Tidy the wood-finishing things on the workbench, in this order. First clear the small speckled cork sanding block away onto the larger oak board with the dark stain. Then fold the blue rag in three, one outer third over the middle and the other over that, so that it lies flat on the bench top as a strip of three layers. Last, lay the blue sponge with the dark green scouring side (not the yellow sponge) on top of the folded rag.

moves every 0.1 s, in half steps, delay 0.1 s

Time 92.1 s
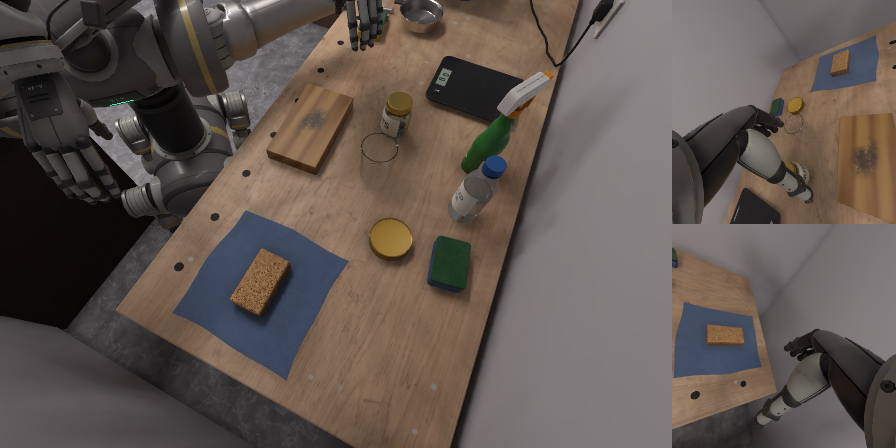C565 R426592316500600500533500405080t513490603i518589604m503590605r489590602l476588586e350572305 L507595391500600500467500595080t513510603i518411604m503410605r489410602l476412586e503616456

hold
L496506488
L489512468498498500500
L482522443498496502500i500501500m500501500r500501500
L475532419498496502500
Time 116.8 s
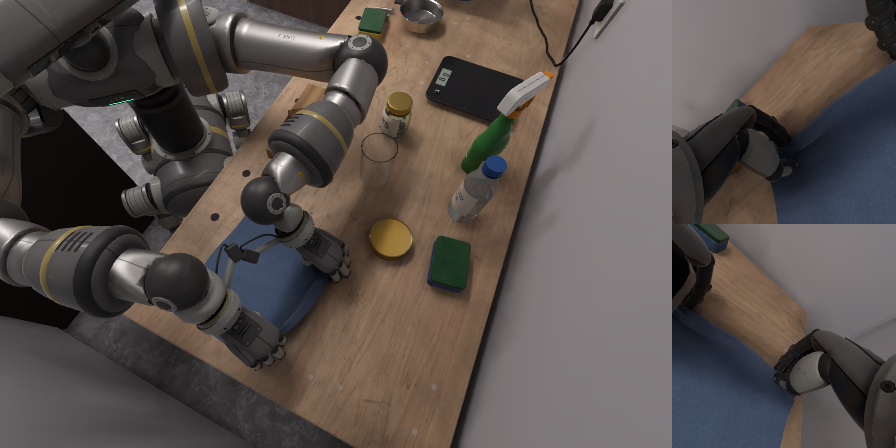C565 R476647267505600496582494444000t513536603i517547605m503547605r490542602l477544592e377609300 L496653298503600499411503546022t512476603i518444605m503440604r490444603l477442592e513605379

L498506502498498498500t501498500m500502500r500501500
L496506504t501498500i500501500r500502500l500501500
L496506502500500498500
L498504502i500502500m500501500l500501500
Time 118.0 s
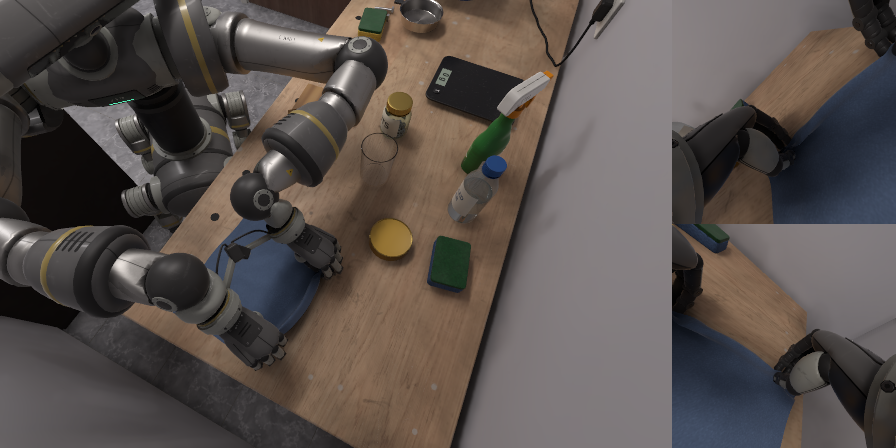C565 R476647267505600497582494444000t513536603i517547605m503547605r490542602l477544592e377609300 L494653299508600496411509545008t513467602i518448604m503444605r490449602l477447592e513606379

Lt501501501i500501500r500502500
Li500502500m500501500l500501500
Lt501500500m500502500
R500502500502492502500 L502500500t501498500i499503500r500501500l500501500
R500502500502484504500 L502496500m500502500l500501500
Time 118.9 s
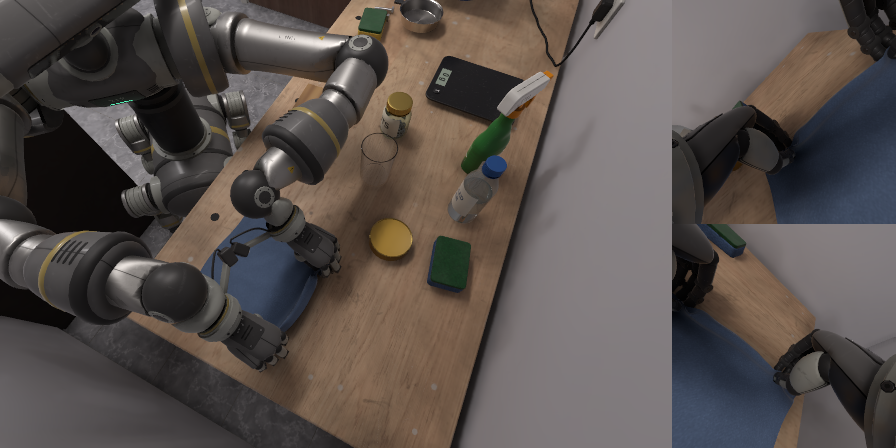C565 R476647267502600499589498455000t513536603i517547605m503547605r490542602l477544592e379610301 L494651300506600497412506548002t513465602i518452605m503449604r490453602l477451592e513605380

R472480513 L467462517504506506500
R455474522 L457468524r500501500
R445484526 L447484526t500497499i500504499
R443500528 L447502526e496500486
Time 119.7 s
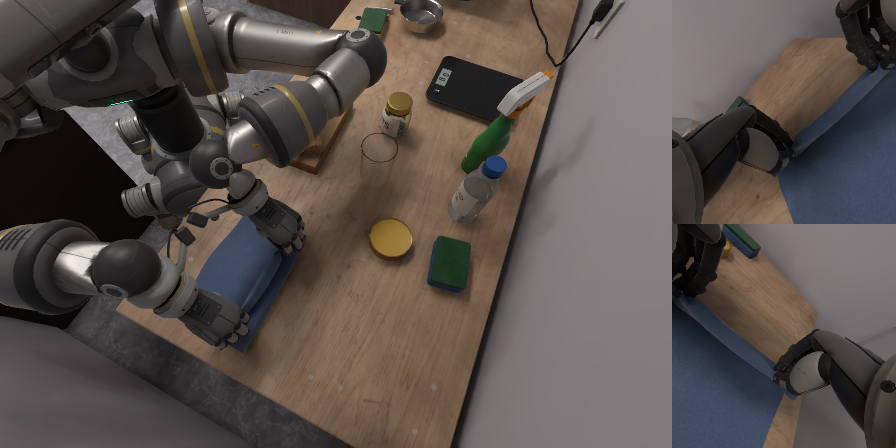C565 R459646275501600499590498456000t513536603i517547605m503547605r490542602l477544592e359609294 L476647308502600500414501551000t513465602i518453605m503451604r490455603l477453592e512602378

R494520504t501502499i500497499m500500499r500502500l500502500 L494520504t500499500i499502499r500499500l500499500
R498508502t500496501i500501500m500503500r500507500l499506500 L498508500t500504501i500499500m500498500r500495500l500495500
Rt500492501i500504500m500505500l500507500 Lt500508502i500496500m500497501r500493500l499493500
Rt500491502m500504501r500507500l500507500 L500500500t500508502l500495500
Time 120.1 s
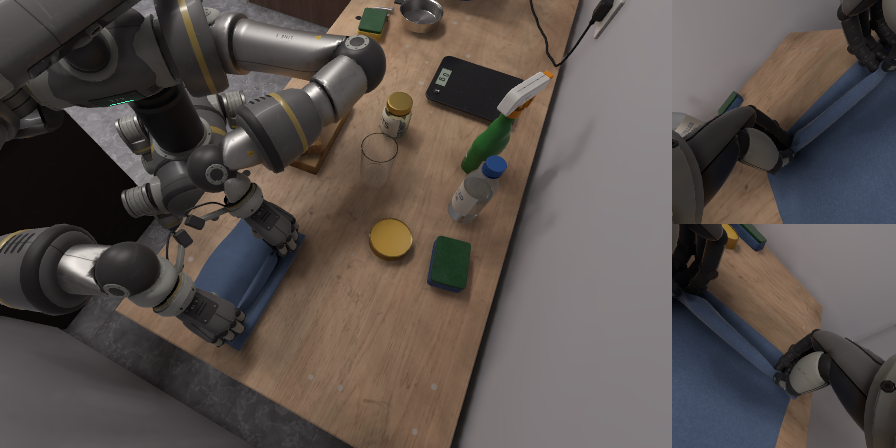C565 R456651277501600499590498456000t513535603i518547605m503547605r490544602l476546592e356611293 L474651310501600500414501552001t513466603i517452605m503451604r490454602l477452592e512603376

Rt500494501r500505500l500505500 Ll500497500
Ri500502500m500502500l501504500 L498500500i500498500m500498500r500498500l501498500
R492502504t500498500i500502500m500502500r500503500l501503500 L490500504t500502500i500498500m500498500r500498500l500497500
R482502509 L482502511l500498500
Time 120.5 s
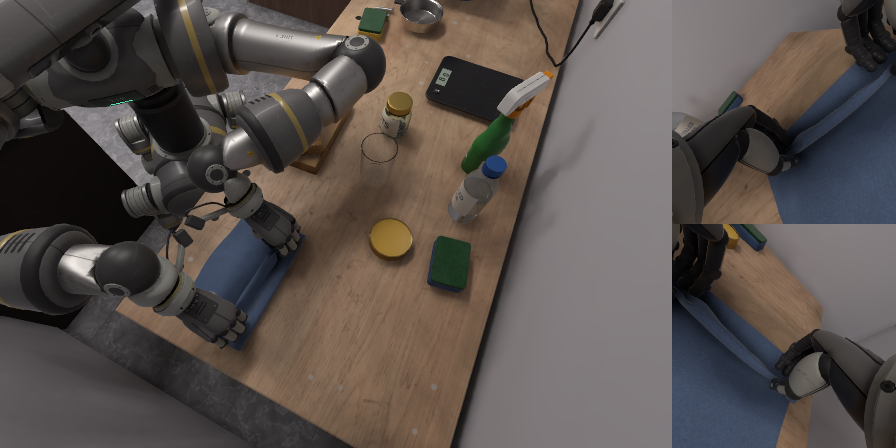C565 R456651277501600499590499456012t513527604i518551605m503552605r490552602l476553592e356611293 L474651310501600500414501551012t513473605i518448605m503448605r490448603l477447592e511603376

R474502511t500496500i500504500m500503500r500504500l500504500 L476502513t500504500i500496501m500497500r500496500l500496500
R472502513t500498500i500502500m500502500r500502500l500502500 L472502513t500502500i500498500m500498500r500498500l500499500
R471502515t500495500i500504500m500504500r500504500l500504500 L471502515t500504500i500496500m500495500r500496500l500496500e492484486
R471500515t500498500i500501500m500502500r500501500l500501500 L469500515t500501500i500499500m500499500r500499500l500499500e490472486
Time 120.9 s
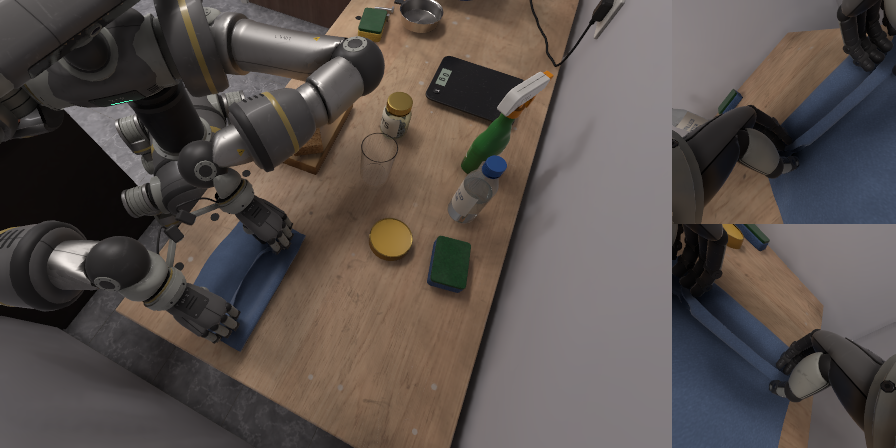C565 R452652279501600499590498456018t513524604i518555605m503555605r490555602l477557592e351611293 L469652312501600500414501552018t513476605i518445605m503445605r490444603l477443592e510602374

R471490515t500495500i500504500m500504500r500504500l500504500 L469490515t500504500i500496500m500496500r500496500l500496500e488470486
R471482515t500499500i500502500m500502500r500501500l500502500 L471480517t500502500i500499500m500499500r500499500l500498500e486466488
R469474517t500496500i500505500m500504500r500505500l500505500 L471474523500496500500t500505500i500496500m500496500r500496500l500495500e484456491
R465472515500502498500t500499500i500501500m500501500r500501500l500502500 L469472529500494498500t500501500i500499500m500499500r500499500l500499500e478450489
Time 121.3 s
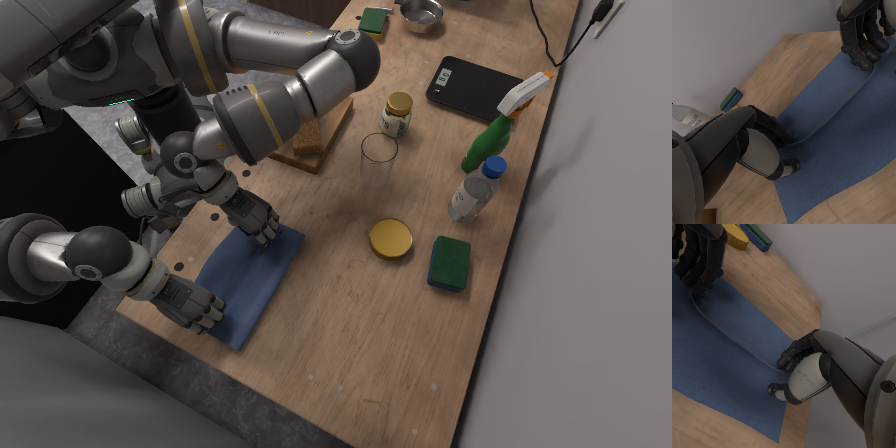C565 R445650282501600499590498456025t513520604i518558605m503558605r490559602l477560592e344610292 L462649316501600499414502552024t513479605i518442605m503442605r490441603l477440592e508596371

R464476513t500496500i500504500m500504500r500504500l500504500 L473478529500492498500t500504500i500496500m500496500r500496500l500496500e480452493
R470482511500502498500 L479486527498492498500e482456497
R482492507 L489494516
L494498506500498500500
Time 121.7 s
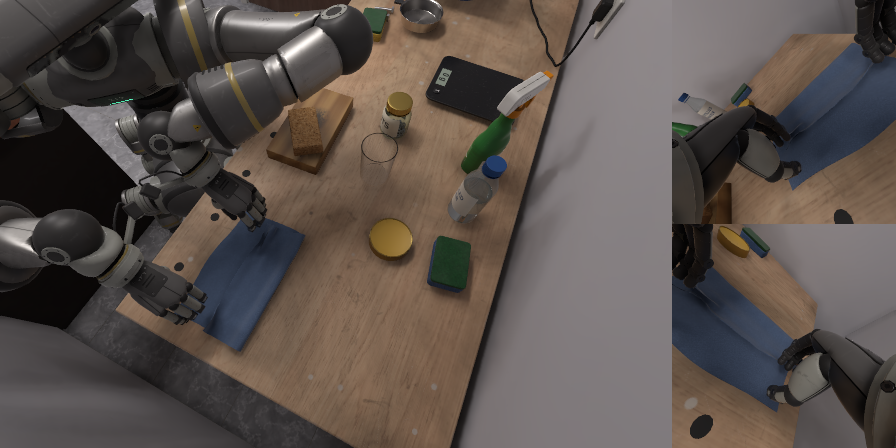C565 R438645285503600499589497455032t512517604i518562605m503562605r490562602l477564592e337608293 L457645322503600498412503547031t513483604i518439605m503438605r490438603l477436592e503586370

R500500500
hold
hold
R500502500
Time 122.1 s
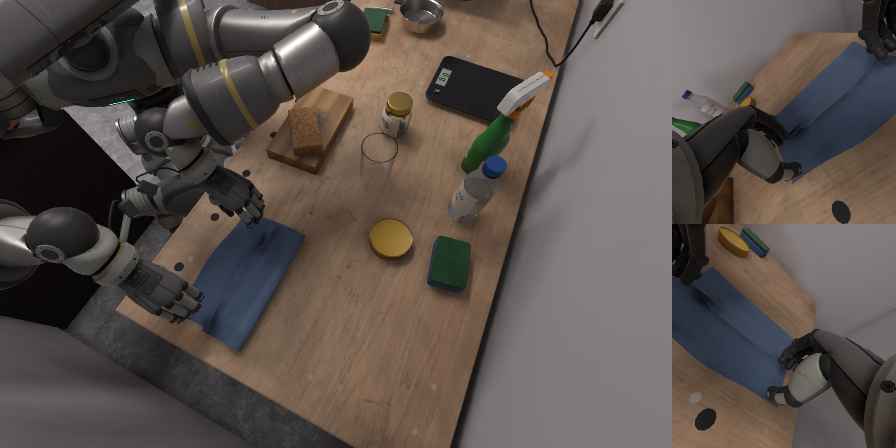C565 R437644285503600499589497454034t512516604i518563605m503563605r490563602l477565592e336607293 L456644323503600498411503546033t512484604i518438605m503437605r490437603l477435592e503585369

hold
hold
R504514502 L502514500
R506530504 L506530502
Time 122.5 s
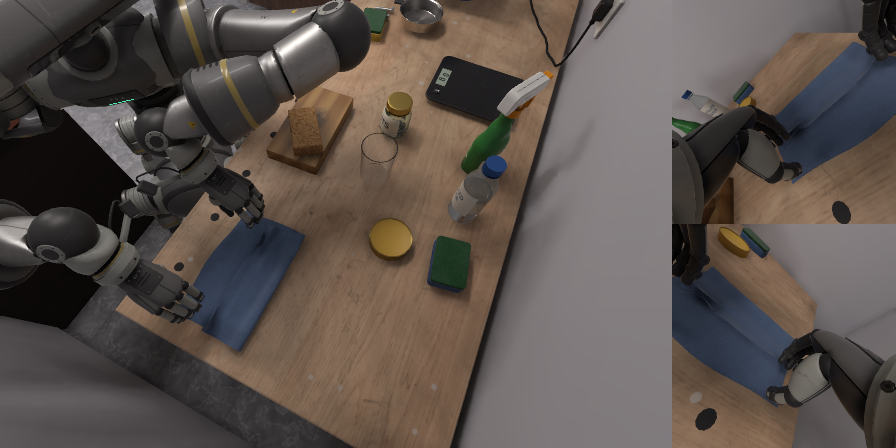C565 R437644286503600499589497454034t512516604i518563605m503563605r490563602l477565592e336608293 L456644323503600498411503546033t512484604i518438605m503437605r490437603l477435592e503585370

R506538502498500500500 L506538502
R504534500 L504534500
R502526502 L500524500
R500518502 L500516500
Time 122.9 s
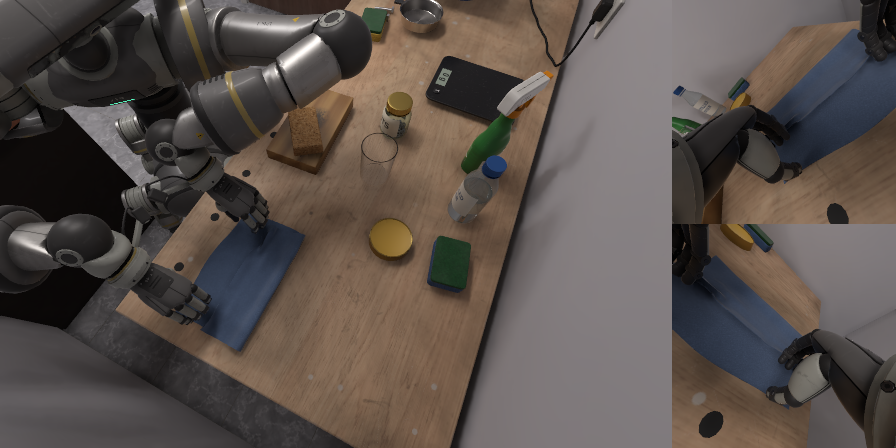C565 R438651286503600498589497454034t512516604i518563605m503563605r490563602l477565592e337611293 L457651323503600499411503546033t513484604i518438605m503437605r490437603l477435592e503588368

R500510500 L500510500
hold
L500506500502500500500
Rt501499500
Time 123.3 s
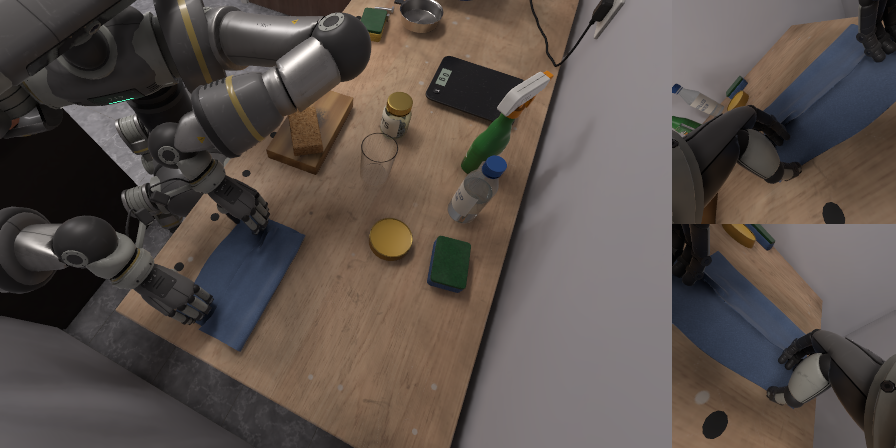C565 R438653286503600498589496454033t512517604i518563605m503563605r490563602l477565592e337612293 L457653323503600498411503546033t513483604i518438605m503437605r490437603l477435592e503588368

hold
Lt500502500
Rt501501501i500499501m500498500r500498500l500499500 L502506500t500500501i500501500m500502500r500502500
Rt501501500i500499500m500499500r500496500l500496500 L504506498t500497500m500501500r500505500l500503500
R502506498t501505500i500497500m500498500r500495500l500494500 L504504498t501492499i500504499m500502499r500506500l500506500
R504506496t501507499i500496499m500498499r500495500l500495500 L504506498
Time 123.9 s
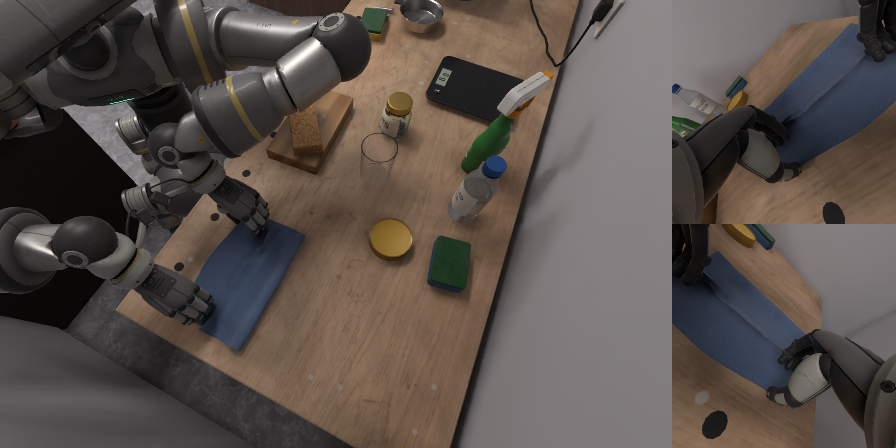C565 R438653286503600498589497454032t512517604i518562606m503562605r490561602l477564592e337612293 L457653323502600499411503546032t512483605i518438605m503438605r490439603l477436592e503589368

Rt501506500i500498500m500498500l500497500 L506506498t501492499m500502500l500504500
R504506498500502498500t501507499i500498500m500498500l500498500 L506504498m500501500
R506506498r500498500l500498500 L506504498500498498500t500495499i500501500m500501500r500501500
R506506496500500498500t501506499i500497500m500498500r500498500l500498500 L506504498t500496499i500502500m500501500l500502500
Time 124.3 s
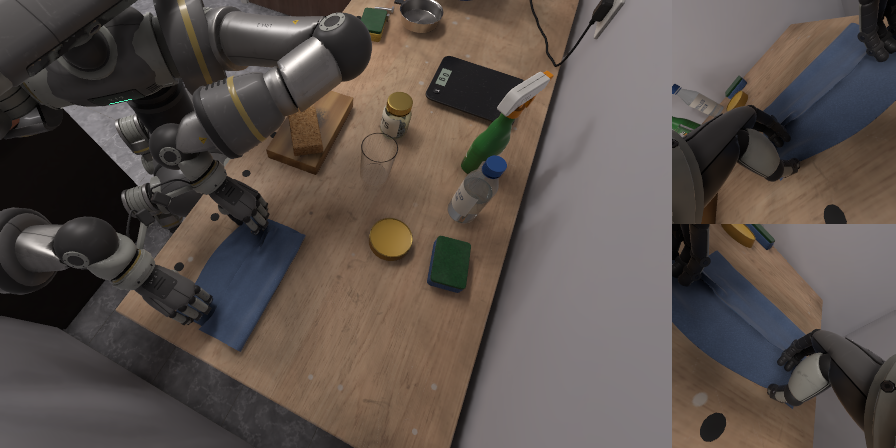C565 R439653286503600498589497454027t512520604i518559605m503560605r490557602l477558592e337612292 L457653323502600499411503546024t513478604i518442604m503440605r490443603l477441592e504589368

Ri500498500r500498500l500498500 L506504496500500498500t500496499r500502500
R504504496t500505500i500498500m500498500 L506504496m500501500
R504504496t500505500i500498500m500498500r500498500l500498500 L506504498500500498500t500497500m500501500
R504504496498500498500i500498499l500498500 L506502498i500501500l500501500
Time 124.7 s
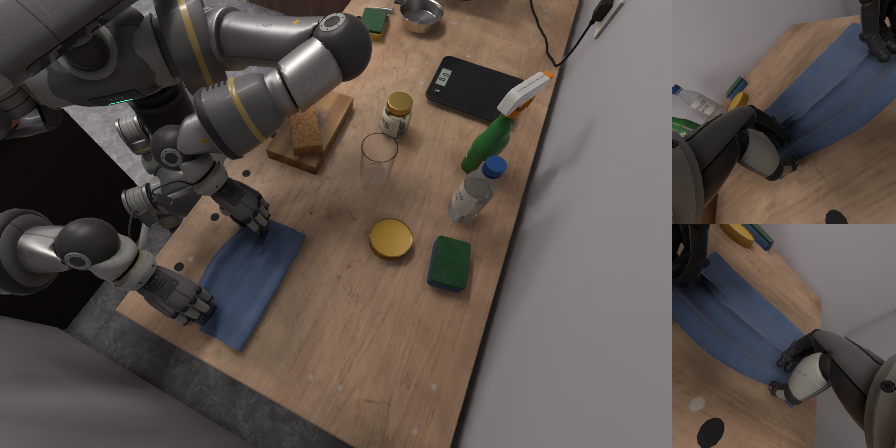C565 R439653286504600498589496454020t513524603i518557605m503558605r490554602l477556592e338613292 L458653322503600499411503546020t513475603i518443604m503442605r490445603l477443592e504589368

R504504496t500505499i500497499m500497499r500497500l500497500 L506502498498500498500t500497500m500501500r500501500
R504506498 Li500501500m500501500l500502500
R504506498500500498500m500498500 L504504498500500498500t500497500i500501500r500501500
R504504496 L504504498i500501500m500501500r500501500
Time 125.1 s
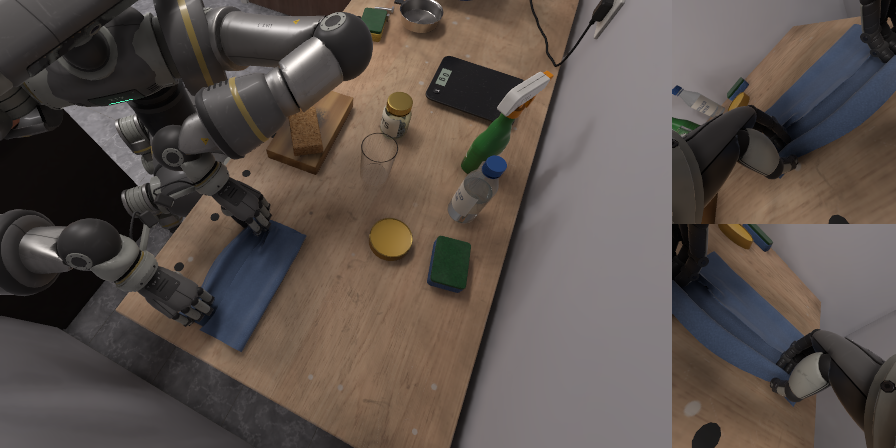C565 R440653285504600497589495454013t513528603i518554604m503555604r490552602l477553592e338613292 L459653322504600498411505546017t513473603i518444604m503443605r490446603l477444592e504589369

R504504496498500498500i500499500r500499500l500499500 L506504496500500496500i500501500m500502500r500502500
R504504498498500496500t500502500m500499500 L506504496498498496500i500501500l499501500
R504504498 L504504498498498496500t500497499i500502500
Ri500499500m500499500r500499500l500499500 Lm500501500r500501500l500502500
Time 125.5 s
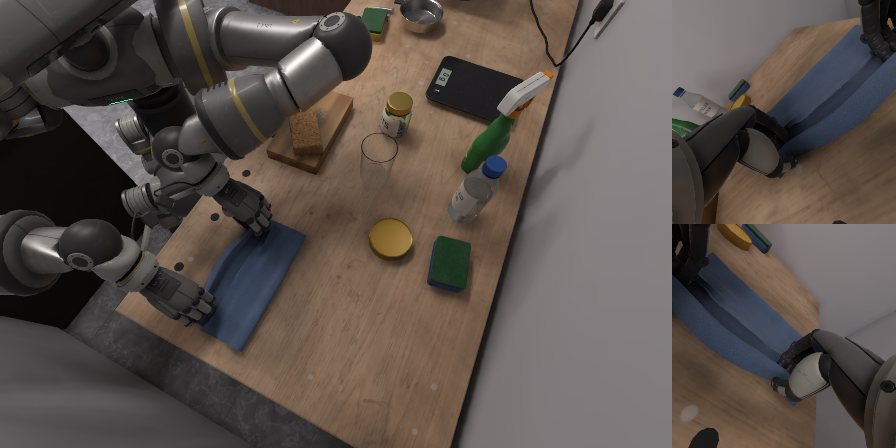C565 R441653285507600496589492454011t513529603i518553604m503554605r490551602l477552592e338613292 L460653321506600497411507546014t513472603i518445604m503444605r490448603l477445592e504588368

R502504498t500502500m500499500
Ri500498500m500499500r500499500l500499500
Rm500499500r500499500 Lm500501500
Rt500503499i500498500m500498500r500499500l500499500 Lt500497500i500501500
R500502498t501505499i500498500r500498500l500498500 L502500500t500496500i500502500m500501500r500501500
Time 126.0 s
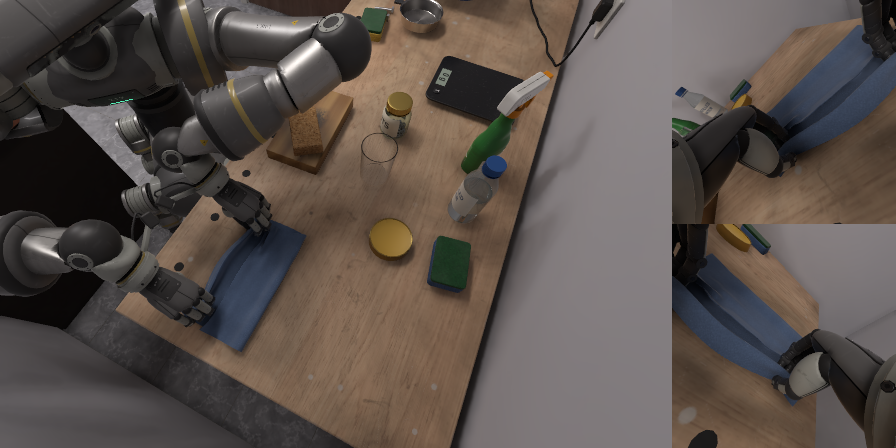C565 R441653285507600496589492454007t513531603i518551604m503552605r490549602l476551592e338614292 L460653321507600496411508545011t513470602i518447604m504446605r490449603l477447592e503588368

R500498498i500498500m500498500 L502498500t500496499m500501500l500501500
Ri500498499 L502496498t500496499i500503500m500502500r500502500l500502500
R500496500t500503499i500497499m500498499r500498500l501498500 Lm500502500
L500498500m500502500r500502500
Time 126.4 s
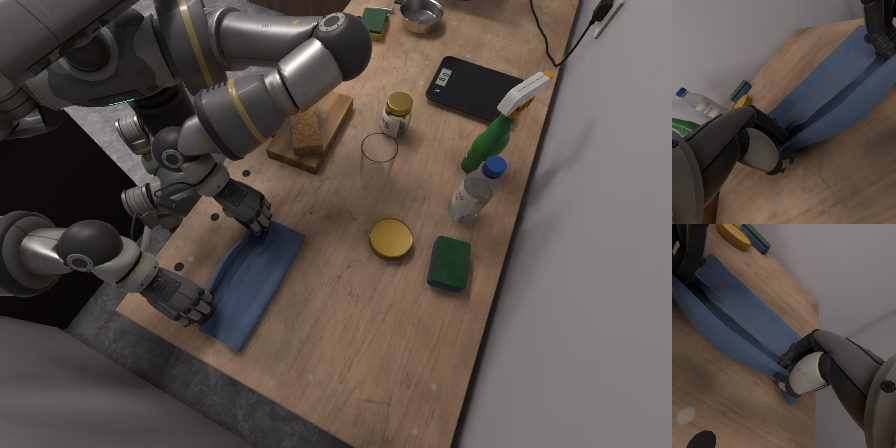C565 R441653284507600496589492454002t514535602i518549604m503550605r490547602l476549592e338613292 L460653321507600497411508545004t513465602i518450604m504447605r490450603l477449592e503588368

R500498500 L500498500t500498500i500502500m500502500l500502500
Rm500499500 Lr500502500
Lt500498500m500502500
Lt500497499i500503499r500502500l500502500
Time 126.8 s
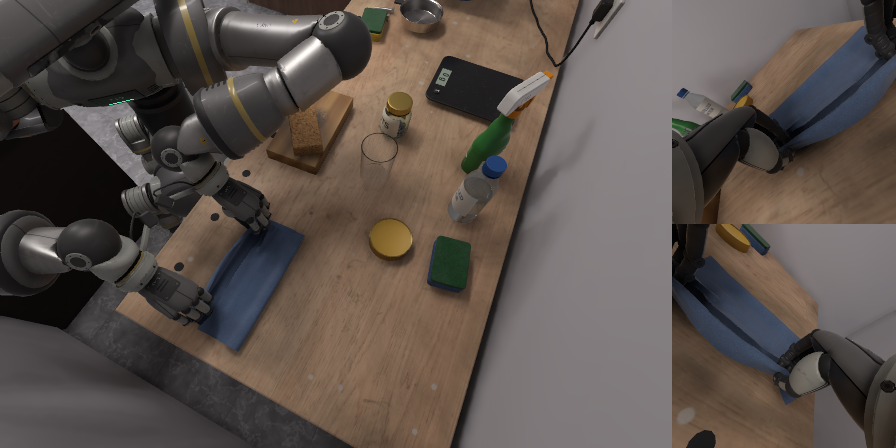C565 R441652285507600496589492454001t513535602i518548604m503549604r490546602l477547592e338613292 L460652321507600497411508545001t513464602i518451605m504450605r490452603l477451592e503588368

Lm500502499
R502500500 L500500500r500502500
R504492498m500499500 L504492498
R508480496 L510482496500500502500e509500516
R518472491502500504500 L518474493502500504500m500501500e515502526
R526468489504500510500t500503499 L524472489504502506500
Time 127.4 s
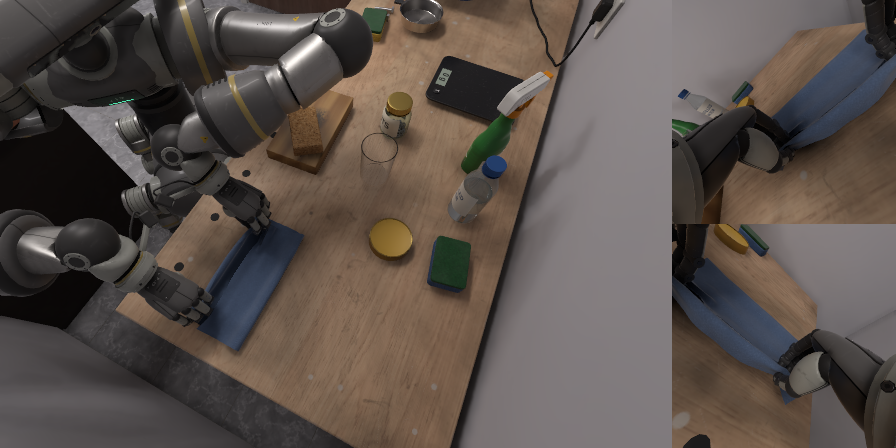C565 R442650284507600496589492454000t513535602i518548604m503548604r490546602l477547592e339612292 L461650321507600497411508545000t513464602i518451605m504451604r490455603l477452592e504588370

R533470483i500497500 L529476483504502506500
R537476481 L533480481502500504500
R541488479r500499500l500499500 L537490481
R543500476m500499500 L539500481
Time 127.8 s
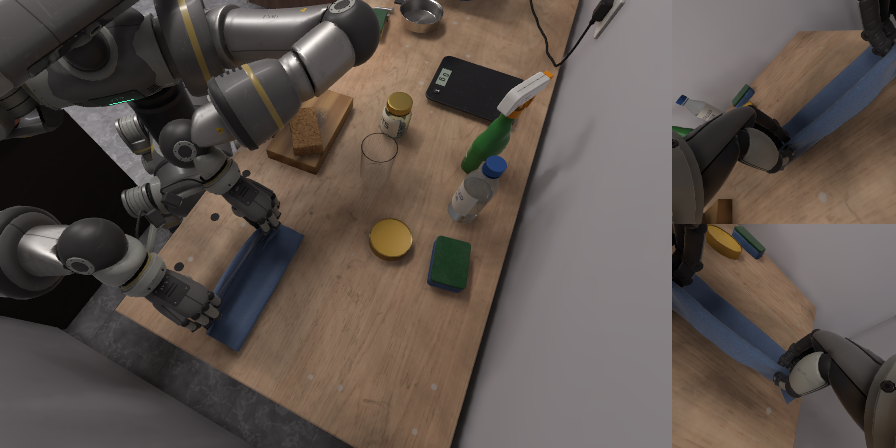C565 R449644281503600498589497454000t513535602i518548605m504548604r490546602l477547592e348608293 L467645318503600499411503546000t513464602i518451605m503451604r490455603l477452592e507587376

R541516479t500504499 L537510481
R535526483 L531518483
R524530487i500497499m500499500r500499500l500499500 L522524489
R514526492 L514524494
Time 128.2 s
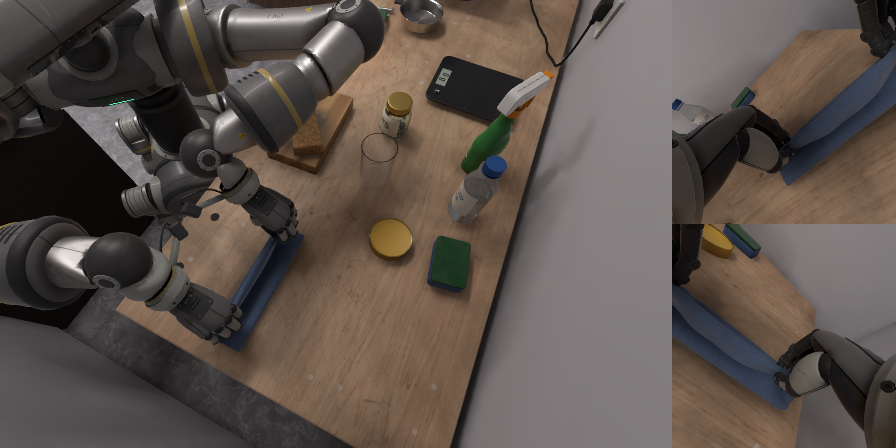C565 R457646276503600498589497454000t513536602i518548605m503547604r490545602l477547592e357609294 L475647314503600499411503546000t513464602i518451605m503451604r490455603l477452592e509590379

R506514496t500501500i500498499m500501500r500501500l500501500 L506516498t500500501i499502499r500498500l499499500
Rt500496501i500501500m500503500r500505500l500505500 Lt499505502i500499501m500499501r500495500l499496500
Rt499492502i500503501m500504501r500507500l499507500 L500500500t499508502i500497501m500498501r500494500l500496499
Rt499492502i500504501r500506500l500505500 Lt499508502l500495500
